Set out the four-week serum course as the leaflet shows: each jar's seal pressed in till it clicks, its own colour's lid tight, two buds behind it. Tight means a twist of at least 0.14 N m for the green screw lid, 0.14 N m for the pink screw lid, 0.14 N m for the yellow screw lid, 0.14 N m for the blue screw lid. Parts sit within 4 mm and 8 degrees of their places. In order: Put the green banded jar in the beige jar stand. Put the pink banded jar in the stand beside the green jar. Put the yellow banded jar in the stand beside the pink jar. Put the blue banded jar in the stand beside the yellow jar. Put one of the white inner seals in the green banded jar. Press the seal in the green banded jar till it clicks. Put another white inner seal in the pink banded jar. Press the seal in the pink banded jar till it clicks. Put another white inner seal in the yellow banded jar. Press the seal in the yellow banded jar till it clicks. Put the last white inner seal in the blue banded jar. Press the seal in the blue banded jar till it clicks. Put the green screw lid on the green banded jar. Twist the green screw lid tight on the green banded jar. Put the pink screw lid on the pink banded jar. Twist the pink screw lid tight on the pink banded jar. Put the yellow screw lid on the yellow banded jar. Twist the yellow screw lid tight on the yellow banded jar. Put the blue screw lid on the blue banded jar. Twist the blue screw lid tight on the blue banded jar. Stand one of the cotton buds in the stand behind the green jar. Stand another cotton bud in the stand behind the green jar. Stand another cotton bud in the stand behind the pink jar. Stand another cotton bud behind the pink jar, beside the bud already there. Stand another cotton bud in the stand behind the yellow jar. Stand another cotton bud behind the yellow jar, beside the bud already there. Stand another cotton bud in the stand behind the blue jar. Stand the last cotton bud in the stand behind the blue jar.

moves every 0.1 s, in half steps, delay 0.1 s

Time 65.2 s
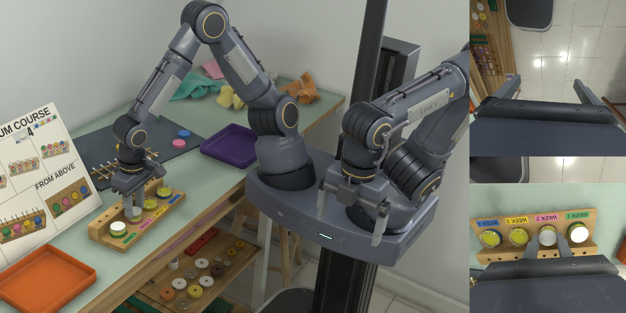C531 R450730560500600500452500412035e491614594 L567678482500600500579500438110e631602523

R502500502500500500507
hold
R500498502
hold
hold
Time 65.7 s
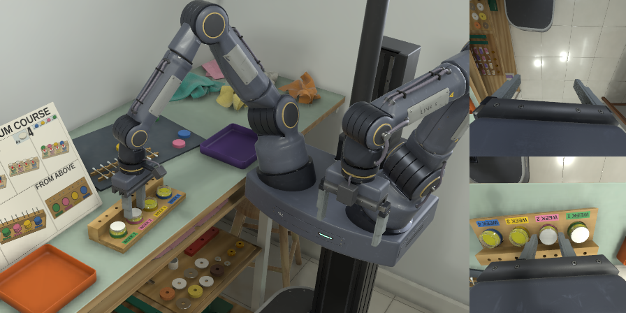C531 R450730560501600500452500412042e491614594 L567678482500600500579500438110e631602523

hold
R502494500
R504488500
hold
hold
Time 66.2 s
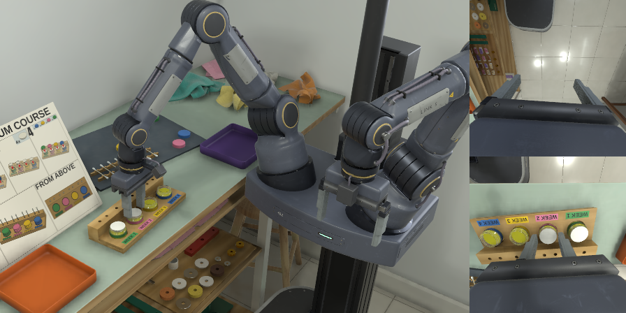C531 R450729560501600500452500412042e492613594 L567678482500600500579500438110e631602523

hold
R502498502500500502467
hold
hold
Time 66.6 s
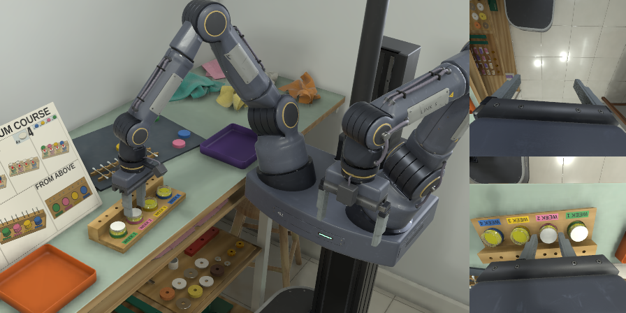C531 R451729560500600500452500412040e492613594 L567678482500600500579500438110e631602523

hold
hold
hold
R502502500
R502508500
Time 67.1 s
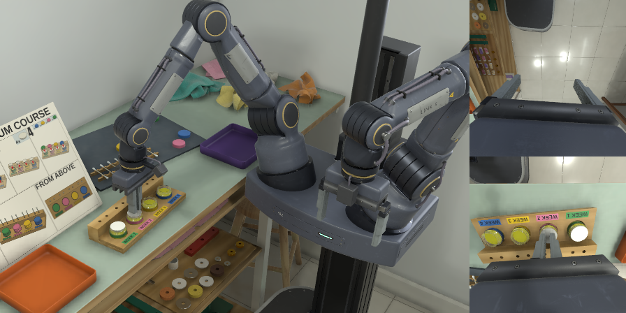C531 R451729560500600500452500412008e492613594 L567678482500600500579500438110e631602523

R502514500
R502518500
R502518500
R502518500
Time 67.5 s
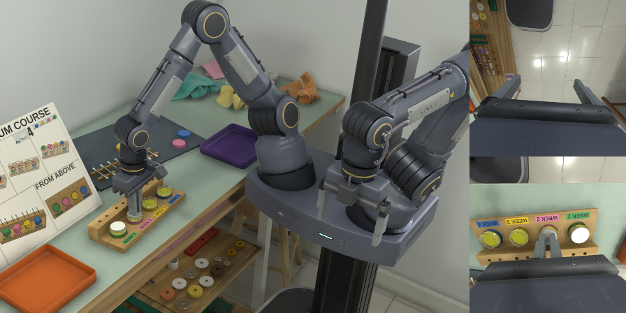C531 R451731560500600500452500412008e491614593 L567678482500600500579500438110e631602523

hold
hold
R500496506500500498540
R497476518500500498540
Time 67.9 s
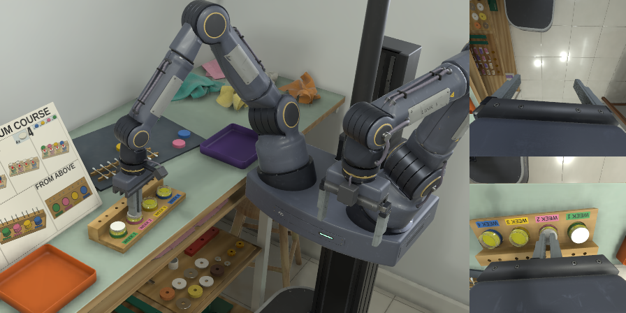C531 R451731560500600500452500412008e491614593 L567678482500600500579500438110e631602523

R493470552500500500540
R490476590500500500540
R487486611500500500540
R485492615500500500532
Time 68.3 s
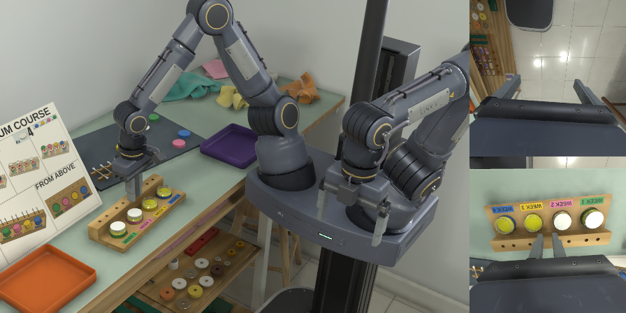C531 R449726573500600500452501412025e494611601 L567678482500600500579500438110e631602523

R485498611
R487500607
R487502607
R487502605
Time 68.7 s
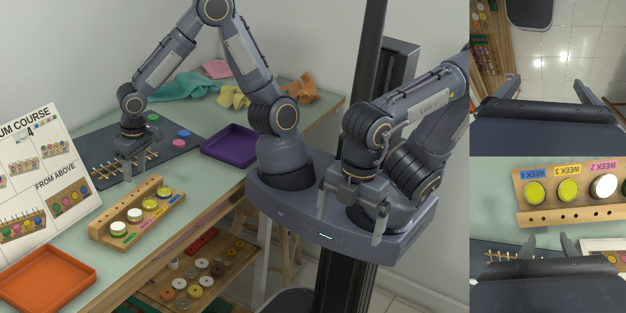C531 R446726597501600500452500412050e496609612 L567678482500600500579500438110e631602523

R487498609
R489492614
R485494611
R481498613
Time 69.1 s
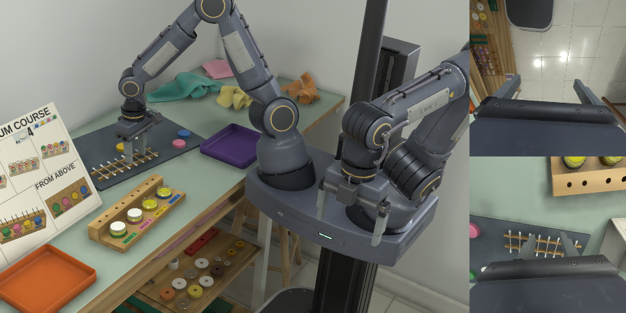C531 R443725621500600500452500412050e496609619 L567678482500600500579500438110e631602523

R483500609
R485498605
R489496606
R489494610
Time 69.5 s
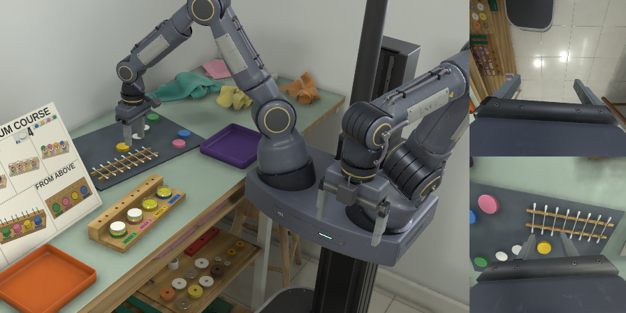C531 R439725645501600500452500412050e493612624 L567678482500600500579500438110e631602523

R491496604
R494506600
R498524570
R499540540
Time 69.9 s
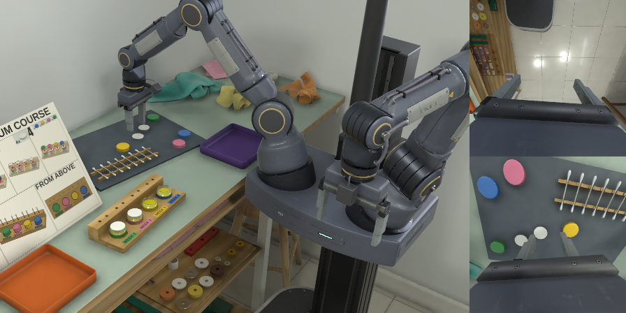C531 R437727668501600500452500412050e486619631 L567678482500600500579500438110e631602523

R501534516
R502520504
R502506500500500502500
hold
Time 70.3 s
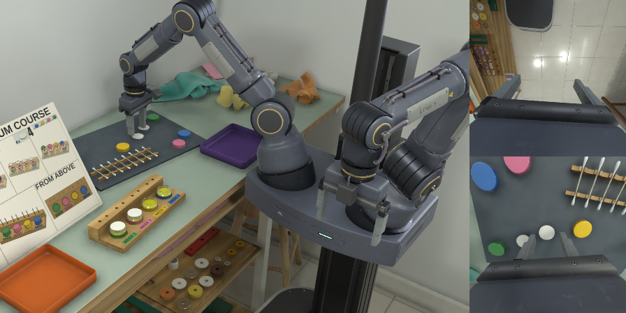C531 R437733670500600500452500412050e483622632 L567678482500600500579500438110e631602523

R502498500
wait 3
R504510500
R506522502
R504522504
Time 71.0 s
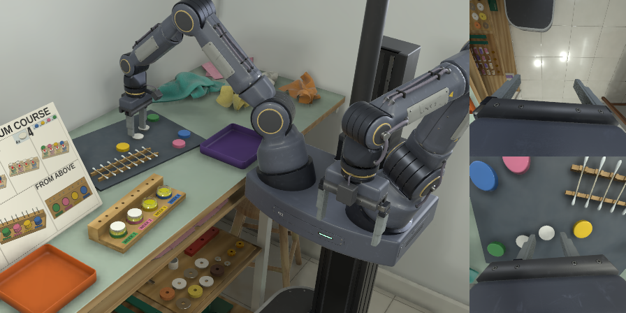C531 R437734670500600500452500412050e482623633 L567678482500600500579500438110e631602523

R502516504
R504510502
R504506500
hold
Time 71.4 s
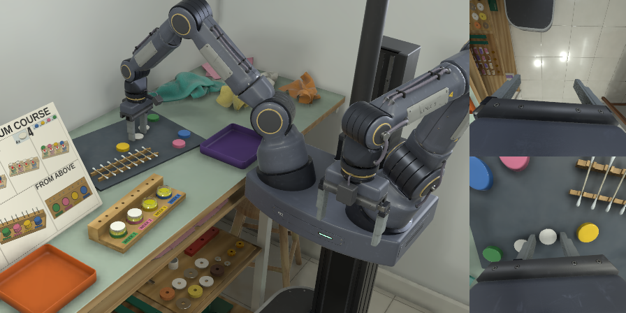C531 R438738670500600500452500412050e481625634 L567678482500600500579500438110e631602523

hold
R502498500500500500479
hold
hold
hold
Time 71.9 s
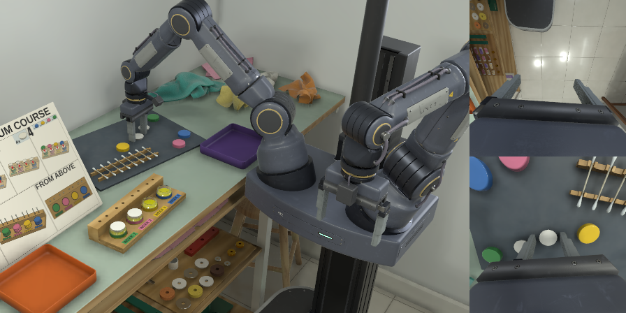C531 R438738670500600500452500412049e480625634 L567678482500600500579500438110e631602523

hold
hold
R502494500
R504474498500500500492
R505450490
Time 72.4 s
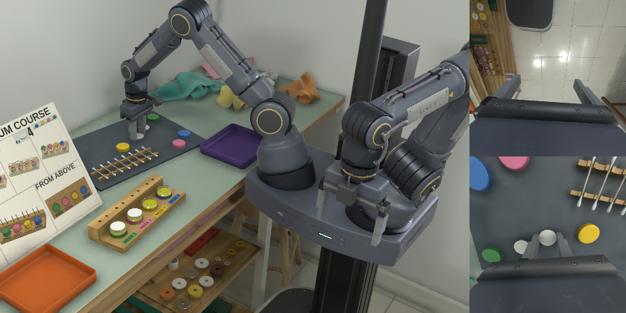C531 R438737670500600500452500412035e482624633 L566678482500600500579500438110e631602523

R512440463
R520442431
R524462409
R525478397
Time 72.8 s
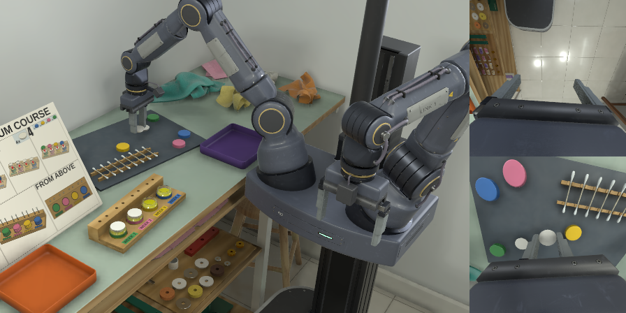C531 R439727662500600500452500412035e488616629 L567678482500600500579500438110e631602523

R527486391
R529486392
R529488392
R529492390
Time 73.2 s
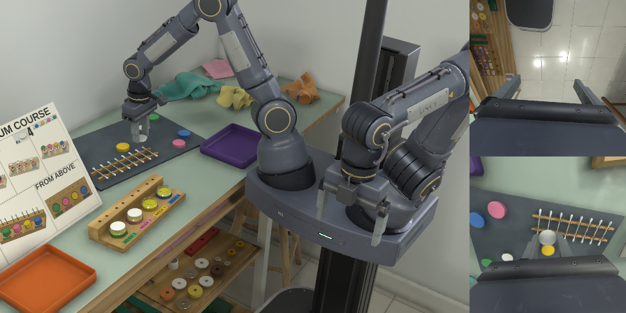C531 R445723636500600501452501412035e500608623 L567678482500600500579500438110e631602523

R529492388
R527492389
R527494391
R527496387
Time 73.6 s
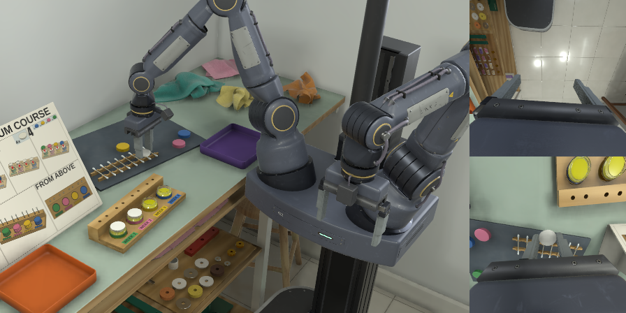C531 R450721615500600500452500412035e503606622 L567678482500600500579500438110e631602523

R527496391
R525494393
R523496395
R518502405
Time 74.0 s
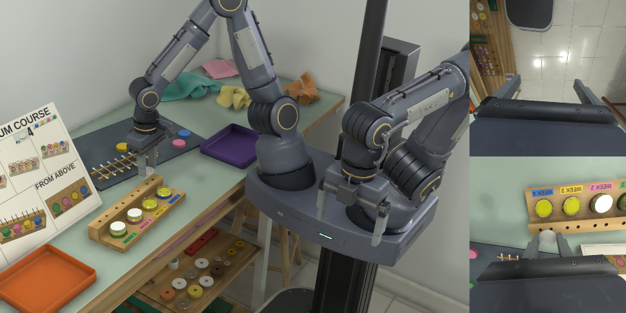C531 R455721591500600501452501412035e503606617 L567678482500600500579500438110e631602523

R514518431
R511532457
R505532482
R500520498
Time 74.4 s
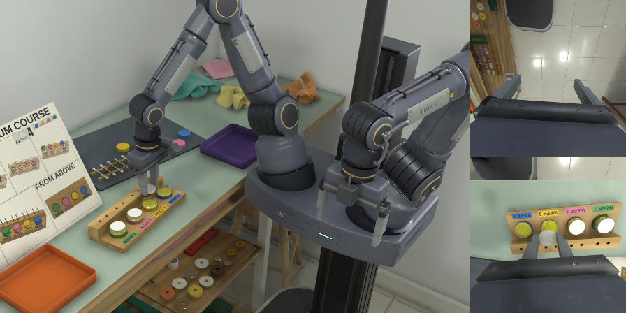C531 R458725575500600501452501412035e498608608 L567678482500600500579500438110e631602523

R500508504
hold
hold
R502508500
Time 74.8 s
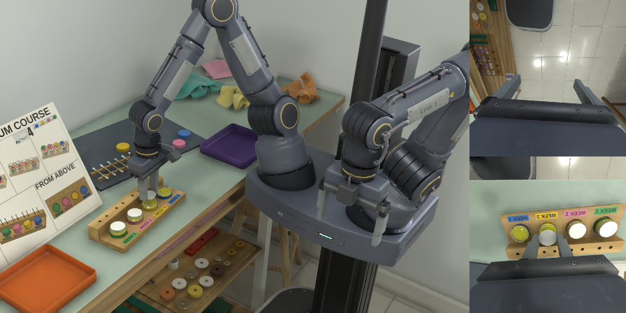C531 R458727574500600500452500412035e497609606 L567678482500600500579500438110e631602523

R504518498
R504516500e488508497
R502506502
R502500502
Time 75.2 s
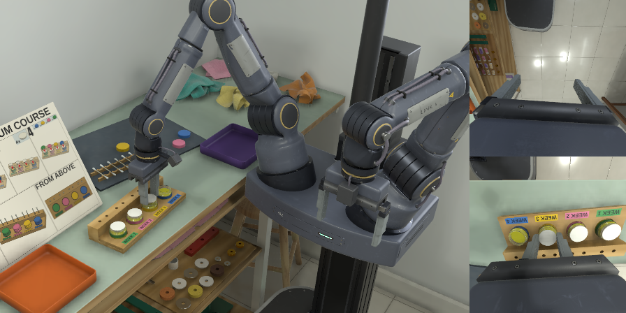C531 R458730574500600500452500412035e495610605 L567678482500600500579500438110e631602523

R502498500500500500514
R502498500500500500507
hold
hold
hold
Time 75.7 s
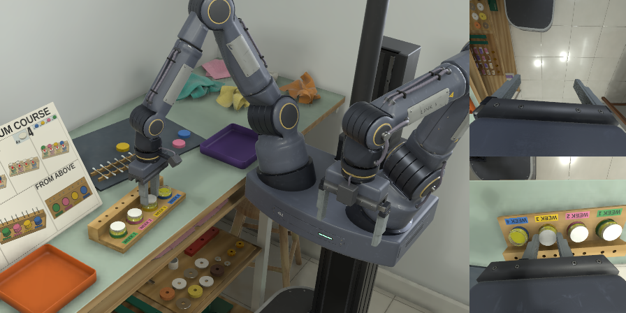C531 R458730574500600500452500412035e495610606 L567678482500600500579500438110e631602523

hold
hold
R502494502
R502488502
hold
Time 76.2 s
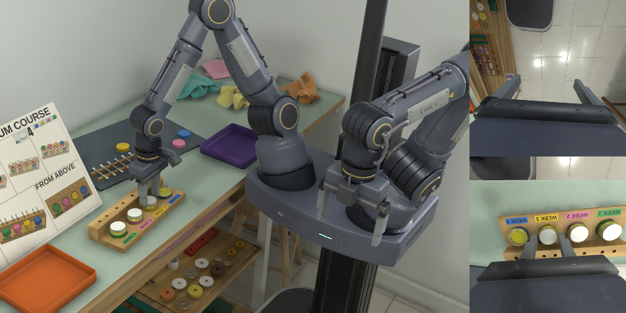C531 R458730574500600500452500412042e495610606 L567678482500600500579500438110e631602523

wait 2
R502498500500500500467
hold
R502498502
hold
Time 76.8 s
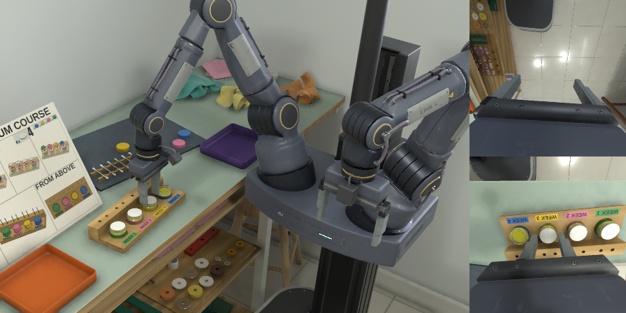C531 R458729574500600500452500412042e495609606 L567678482500600500579500438110e631602523

hold
hold
hold
hold
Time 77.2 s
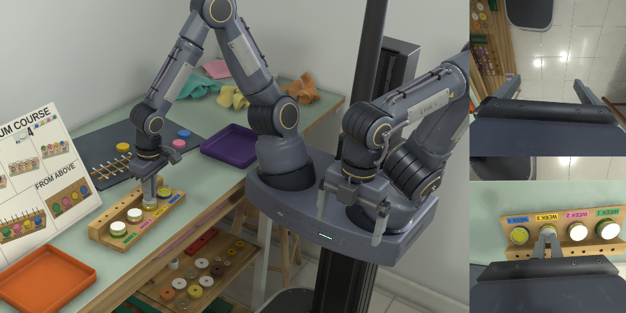C531 R459729574500600500452500412008e496609607 L567678482500600500579500438110e631602523

R502502500
R502506500
R502512500
R500518500
